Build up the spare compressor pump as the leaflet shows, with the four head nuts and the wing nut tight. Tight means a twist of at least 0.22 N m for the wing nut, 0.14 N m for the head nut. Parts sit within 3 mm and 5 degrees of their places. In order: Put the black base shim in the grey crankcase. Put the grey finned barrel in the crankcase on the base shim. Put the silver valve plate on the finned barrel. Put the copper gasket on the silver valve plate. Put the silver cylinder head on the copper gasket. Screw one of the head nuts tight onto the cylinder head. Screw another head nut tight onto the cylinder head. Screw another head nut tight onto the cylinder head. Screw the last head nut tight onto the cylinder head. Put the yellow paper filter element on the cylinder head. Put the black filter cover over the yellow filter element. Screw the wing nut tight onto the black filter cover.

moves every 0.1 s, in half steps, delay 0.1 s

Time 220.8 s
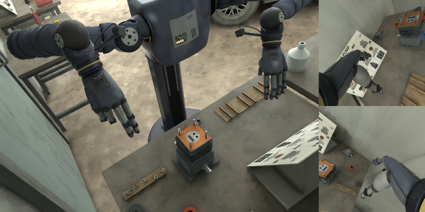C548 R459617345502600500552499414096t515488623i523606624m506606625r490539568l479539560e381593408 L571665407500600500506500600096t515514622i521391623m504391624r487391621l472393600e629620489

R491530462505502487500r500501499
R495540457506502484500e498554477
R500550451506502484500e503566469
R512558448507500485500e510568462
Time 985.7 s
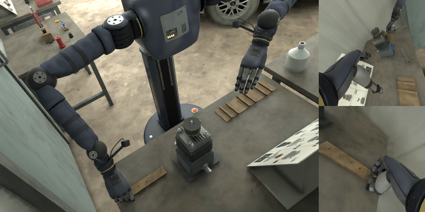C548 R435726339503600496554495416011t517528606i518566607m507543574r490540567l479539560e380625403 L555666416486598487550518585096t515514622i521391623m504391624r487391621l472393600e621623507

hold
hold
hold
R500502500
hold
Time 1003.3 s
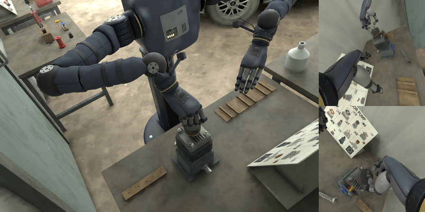C548 R502658369500600500576500435014t517526607i518568607m506544574r490540566l479539559e403612384 L555666416486598487550518585096t515514622i521391623m504391624r487391621l472393600e621623507

R500498500500490500500
R500498500500496500500
R500500500
hold
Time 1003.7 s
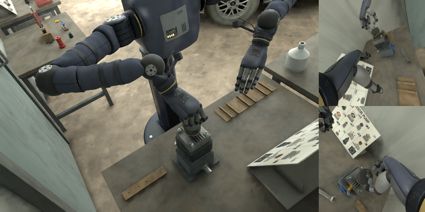C548 R502658369500600500580500440014t517526607i518568607m506544574r490540566l479539559e401612385 L555666416486598487550518585096t515514622i521391623m504391624r487391621l472393600e621623507

hold
Rt500500501i499501503
Rt501494508i498508511
Rt500481517i497523517
Rt499470515i498530512
Rt500470507i500523505
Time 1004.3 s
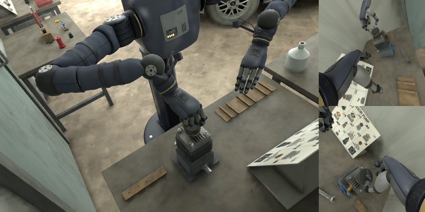C548 R502658369500600500580500440036t518513621i514586623m506544574r490540566l479539559e401612385 L555666416486598487550518585096t515514622i521391623m504391624r487391621l472393600e621623507

Rt499482500i501513499
Rt498491499i501506499
Rt498497499
hold
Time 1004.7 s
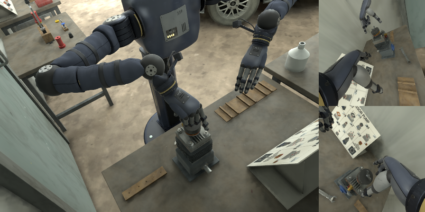C548 R502658369500600500580500440070t516489623i515605624m506544574r490540566l479539559e401612385 L555666416486598487550518585096t515514622i521391623m504391624r487391621l472393600e621623507

hold
Rt500514502i500492502
R498500501t500517502i500489502
R494500502t500514501i500488501
R493502500t500510500i500489500
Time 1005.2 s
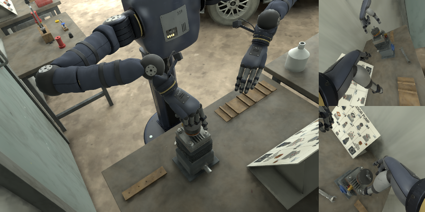C548 R502658369500600500580500440056t515499625i515598626m506544574r490540566l479539559e401612385 L555666416486598487550518585096t515514622i521391623m504391624r487391621l472393600e621623507

R492502498t500509500i500490500
R490502500t500505500i500490500
R492502498t500503500i500496500
R494502499t500498500i500501500
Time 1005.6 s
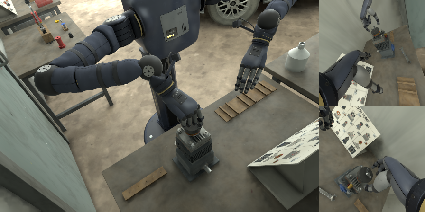C548 R500658369500600500580500440038t515511625i515584626m506544574r490540566l479539559e400613386 L555666416486598487550518585096t515514622i521391623m504391624r487391621l472393600e621623507

R494500499t500503500i500497500m500500499r500500499l500500499
R496500498t500501500i500498500m501500500r500501500l500499500
Rm500500499l500499500
Rt500507499i500493499m500500498r500500498l500500498
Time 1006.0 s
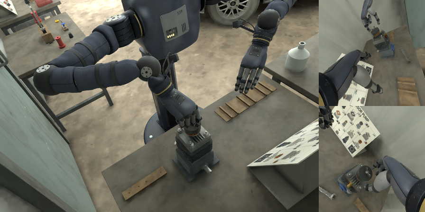C548 R499659369500600500580500440035t515512625i515581626m506544574r490540566l479539559e398613386 L555666416486598487550518585096t515514622i521391623m504391624r487391621l472393600e621623507

Rt500501500i500498500m499500500r500499500l500501500
Ri500502500m500500501r500500501
hold
Rl500500501
